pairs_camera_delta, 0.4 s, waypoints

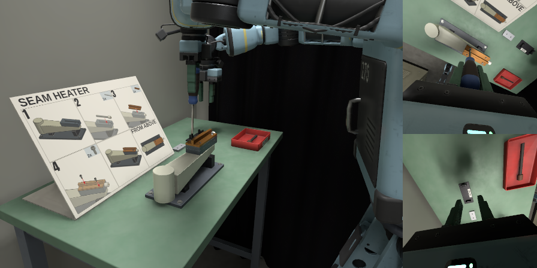R 19 -141 1099, -1 95 32, 88 16 -44, 36. L -22 -128 748, -2 94 33, 20 -32 93, 29. Base. Camera 1239, 1 -94 -33

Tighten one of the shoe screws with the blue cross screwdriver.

R: position x=+0 y=+0 z=+0 | L: position x=-1 y=+0 z=+2 rotation rx=+1.1 ry=-48.4 rz=-16.6 grip=-29 | base forward=+0 left=+0 turn_left=+0.0
